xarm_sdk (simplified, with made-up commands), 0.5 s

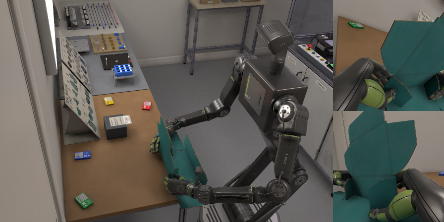R 500 -75 26, 14 90 -42, 81 14 57, 76, tips 31 8 126, 21 100 125, 4 99 125, -12 99 122, -28 99 105. L 508 110 45, -12 -89 -43, -99 13 1, 14, tips 16 -37 122, 22 -66 125, 4 -65 125, -13 -63 122, -27 -64 110. Base. Camera 898 1187 1278, -24 -76 -60, -96 27 4
right.set_servo_cartesian([500.0, -74.7, 25.9, 126.2, -44.8, 144.0])
right.set_gripper_position(675)
right.move_thumb(31.1, 8.2, 126.0)
right.move_index(21.1, 99.9, 125.4)
right.move_middle(4.2, 98.8, 125.5)
right.move_ring(-12.5, 99.1, 121.8)
right.move_little(-27.9, 99.2, 104.9)
left.set_servo_cartesian([508.4, 110.1, 45.2, 178.8, -64.3, -96.2])
left.set_gripper_position(120)
left.move_thumb(16.0, -36.9, 122.3)
left.move_index(21.5, -66.0, 125.2)
left.move_middle(4.4, -65.0, 124.6)
left.move_ring(-13.2, -63.0, 122.3)
left.move_little(-27.3, -64.0, 109.6)
base.move(0.0, 0.0, 0.0)

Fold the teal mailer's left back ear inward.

right.set_servo_cartesian([495.1, -72.5, 12.4, 127.5, -44.5, 143.4])
right.set_gripper_position(850)
right.move_thumb(-0.4, -26.1, 114.2)
right.move_index(21.2, 99.9, 125.5)
right.move_middle(4.3, 99.6, 125.4)
right.move_ring(-12.4, 100.2, 121.6)
right.move_little(-28.1, 100.3, 104.3)
left.set_servo_cartesian([505.9, 178.3, 48.8, 178.8, -54.5, -92.2])
left.set_gripper_position(377)
left.move_thumb(14.9, -18.8, 124.4)
left.move_index(20.7, -77.0, 125.4)
left.move_middle(4.4, -76.1, 125.2)
left.move_ring(-12.2, -76.6, 121.9)
left.move_little(-27.3, -78.1, 109.2)
base.move(-0.1, 0.1, 0.0)
